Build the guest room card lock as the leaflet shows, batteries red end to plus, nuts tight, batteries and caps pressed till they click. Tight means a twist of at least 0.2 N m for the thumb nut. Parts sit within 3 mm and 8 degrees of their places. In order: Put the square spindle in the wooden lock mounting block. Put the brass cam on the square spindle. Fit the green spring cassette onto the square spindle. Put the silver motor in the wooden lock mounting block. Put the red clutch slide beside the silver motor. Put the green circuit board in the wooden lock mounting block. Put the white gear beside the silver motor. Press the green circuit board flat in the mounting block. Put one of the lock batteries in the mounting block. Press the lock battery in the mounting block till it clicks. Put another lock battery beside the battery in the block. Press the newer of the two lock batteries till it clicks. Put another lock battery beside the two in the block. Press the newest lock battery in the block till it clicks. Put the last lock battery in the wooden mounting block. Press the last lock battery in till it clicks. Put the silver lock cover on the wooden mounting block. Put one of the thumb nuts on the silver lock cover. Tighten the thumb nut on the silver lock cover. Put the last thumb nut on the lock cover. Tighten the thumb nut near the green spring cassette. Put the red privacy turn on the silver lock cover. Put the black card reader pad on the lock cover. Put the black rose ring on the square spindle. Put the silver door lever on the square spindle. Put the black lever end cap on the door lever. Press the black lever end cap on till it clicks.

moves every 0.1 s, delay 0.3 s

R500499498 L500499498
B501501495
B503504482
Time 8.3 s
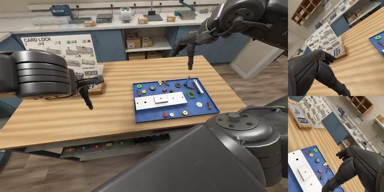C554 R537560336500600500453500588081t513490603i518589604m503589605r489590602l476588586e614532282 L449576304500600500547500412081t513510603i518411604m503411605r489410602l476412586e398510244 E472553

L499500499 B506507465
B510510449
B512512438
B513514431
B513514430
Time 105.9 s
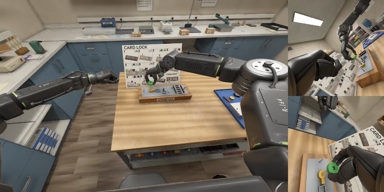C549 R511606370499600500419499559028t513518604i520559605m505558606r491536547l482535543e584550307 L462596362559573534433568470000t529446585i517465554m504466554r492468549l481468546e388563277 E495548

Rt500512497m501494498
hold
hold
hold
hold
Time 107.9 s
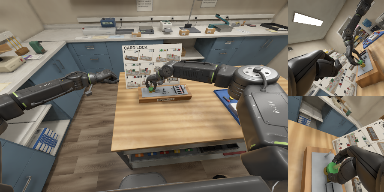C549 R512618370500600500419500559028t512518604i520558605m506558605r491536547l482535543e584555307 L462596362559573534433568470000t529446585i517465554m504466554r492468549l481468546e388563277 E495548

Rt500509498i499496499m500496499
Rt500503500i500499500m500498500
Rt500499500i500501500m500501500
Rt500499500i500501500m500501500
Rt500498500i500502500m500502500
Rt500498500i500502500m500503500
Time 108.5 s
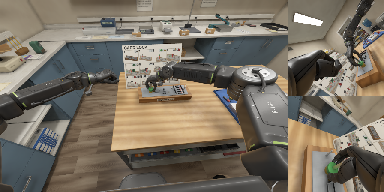C549 R512619370500600500419500559029t513517604i520559605m506559606r491536547l482535543e583556307 L462596362559573534433568470000t529446585i517465554m504466554r492468549l481468546e388563277 E495548

Rt500495500i500505500m500507500r500499501l500500501
Rt500495500i500507500m500508500
Rr500498505l500498504
Rr500499503l500499503
Rr500499506l501499505
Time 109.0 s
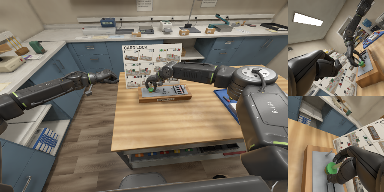C549 R512619370500600500419500559036t513514605i520562605m506563606r491536547l482535543e583556307 L462596362559573534433568470000t529446585i517465554m504466554r492468549l481468546e388563277 E495548

Ri500501500
Rr500500504l501499503
Rl500500501
Rr500500501l500500501
hold
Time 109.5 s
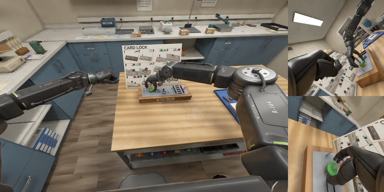C549 R512619370500600500419500559046t513510605i520568605m506569606r492534554l482533548e583556307 L462596362559573534433568470000t529446585i517465554m504466554r492468549l481468546e388563277 E495548

hold
R501488499
R502476499
R502465500
R501462500
R500464500
R499469498
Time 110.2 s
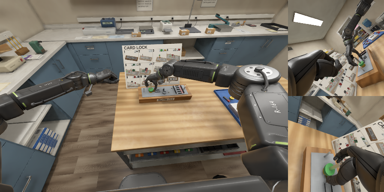C549 R512616370500600500419500559046t513510605i520568605m506569606r492534555l482533550e584554307 L462596362559573534433568470000t529446585i517465554m504466554r492468549l481468546e388563277 E495548

R499475497e499487499
R499481497
R499487498
R499491499
hold
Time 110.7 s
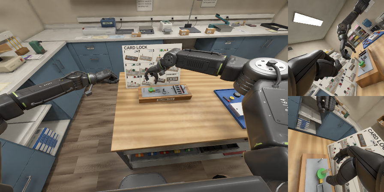C549 R512602370500600500420500559046t513510605i520568605m506569606r492534555l482533550e585548306 L462596362559573534433568470000t529446585i517465554m504466554r492468549l481468546e388562277 E495548

hold
hold
hold
B500493500
B500482500
R503499499 B500469500
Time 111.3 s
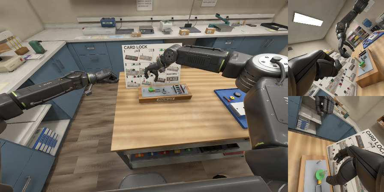C549 R512598370500600500419500559046t513510605i520568605m506569606r492534555l482533550e585546306 L462595362559573534433568470000t529446585i517465554m504466554r492468549l481468546e388562277 E495548

B501457499
B501446499
B501439499
B500436500
B500435500
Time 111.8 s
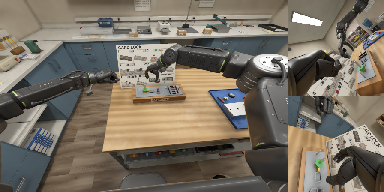C549 R513598370500600500419500559046t513510605i520568605m506569606r492534555l482533550e584546306 L463595362560573534433568470000t529446585i517465554m504466554r492468549l481468546e387562277 E495548

B500436499
B501441499
B501448499
B501458500
B500470500
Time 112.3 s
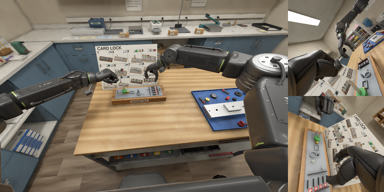C549 R511598370500600500419500559046t513510605i520568605m506569606r492534555l482533550e581546306 L462595362559573534433568470000t529446585i517465554m504466554r492468549l481468546e385562277 E495548

B500484500
hold
hold
hold
hold
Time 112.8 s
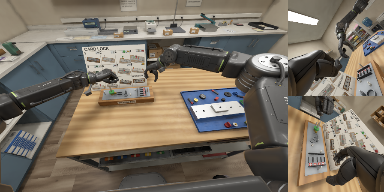C549 R511598370499600500419500559046t513510605i520568605m506569606r492534555l482533550e582546306 L461595362559573534433568470000t529446585i517465554m504466554r492468549l481468546e386562277 E495548

hold
hold
hold
hold
R513501491500508500500t500503500i500497500m500496499e512492494
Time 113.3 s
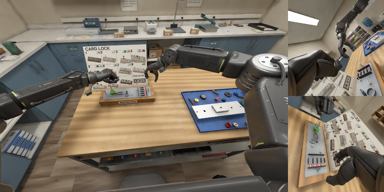C549 R511598370500600500419500559046t513510605i520568605m506569606r492534555l482533550e584546306 L462595362559573534433568470000t529446585i517465554m504466554r492468549l481468546e388562277 E495548

R528502482500516500500t500505500i500495500m500494499
R541502475500523500500i500495500
R545501471500525500500t500505500i500495500m500495500
R545501473500526500500t500504500i500496500
R544502475500526500500t500504499i500498500m500499500
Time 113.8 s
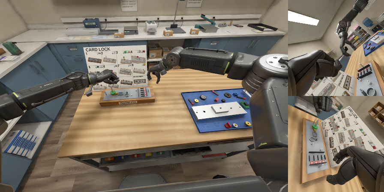C549 R517601367500600500426500567039t513513605i520565605m506564605r492534555l482533550e589545304 L462597362559573534433568470000t529446585i517465554m504466554r492468549l481468546e388563277 E495548

R544504475500526500500t500501500i500499500m500499500
R545504474499526500500t500502500i500499500m500499500e530501472
R546504473499526500500t500506499i500497499m500496499r500500498l500500499e529503470
R547503472499526500500t500502500i500499500m500499500r501500500l500499500e526504470
R546504472499526499500t500499500r500500501
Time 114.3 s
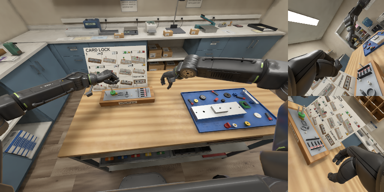C549 R534602357500600501454499589030t513518604i520561605m506561605r492534555l482533550e604543293 L462597362559573534433568470000t529446585i517465554m504466554r492468549l481468546e388563277 E495548

R545504473499526499500i500501501m500502501r500500501l500500501
R544504473500526499500
R545505473500526499500
R547507473499524499500
R549509474499523499500
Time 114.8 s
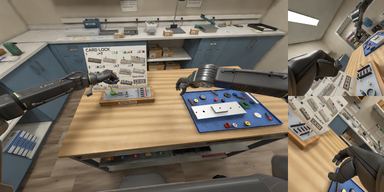C549 R552603347499600500489500599028t513519604i520560605m506560605r492534556l482533550e615545280 L462597362559573534433568470000t529446585i517465554m504466554r492468549l481468546e388563277 E495548

R549512475499522499500
R549513476499522499500
R549515476499521499500
R550515477499521499500
R551515476499521499500
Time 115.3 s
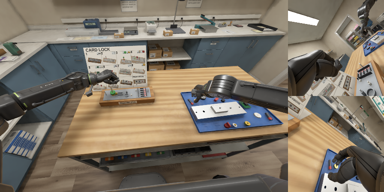C549 R571607336499600501522500597029t513519604i520560606m506560605r492534556l482533551e623551265 L462597362559573534433568470000t529446585i517465554m504466554r492468549l481468546e388563277 E495548

R551515476500521499500
R550515476500521499500
R548514476500521500500
R548513477500521500500
R548513478500521500500
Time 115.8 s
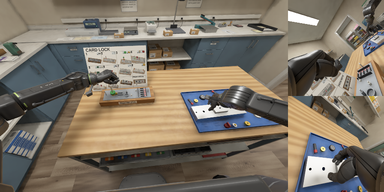C549 R592613327499600500550500587029t513519604i520560606m506560605r492534556l482533551e628557249 L462597362559573534433568470000t529446585i517465554m504466554r492468549l481468546e388563278 E495548

R549513480500521499500
R549513480499521499500
R545511481500519499500
R538510482500516499500
R529507485500513499500
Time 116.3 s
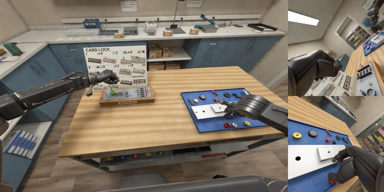C549 R611619319499600501573500569029t513519604i520560606m506560605r492534556l482533551e628560236 L462597362559573534433568470000t529446585i517465554m504466554r492468549l481468546e388563278 E495548

R521506488500510500500e500496494
R514504491500507500500e500494498
R509502494e500494500
R504500497500502499500
hold
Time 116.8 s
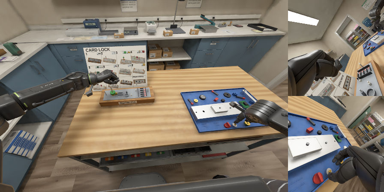C549 R625623313499600500585500552029t513519604i520560606m506560605r492534556l482533551e628560230 L462597362559573534433568470000t529446585i517465554m504466554r492468549l481468546e388563278 E495548

hold
R500499499500500500500
hold
hold
R499504498500501500500t500501500i500499500m500498500
R499508497500502500500
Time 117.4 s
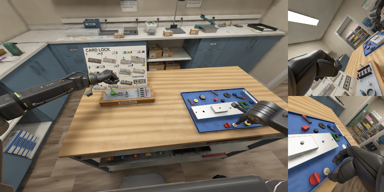C549 R627623312500600500587500550029t513519604i520560606m506560605r492534556l482533551e628559229 L462597362559573534433568470000t529446585i517465554m504466554r492468549l481468546e388563278 E495548

R500512497500503500500m500499500
R500512498500503500500
R500512499500503500500
R500511499500503500500
R499510498
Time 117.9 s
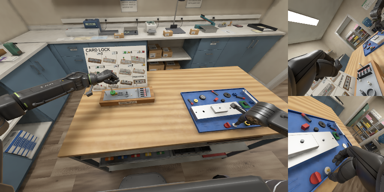C549 R627626312500600500587500549027t513520604i520559606m506559605r492534556l482533551e628559230 L462597362559573534433568470000t529446585i517465554m504466554r492468549l481468546e388563278 E495548

R499508498
R499507498
R500507497
R499507498
R499506498
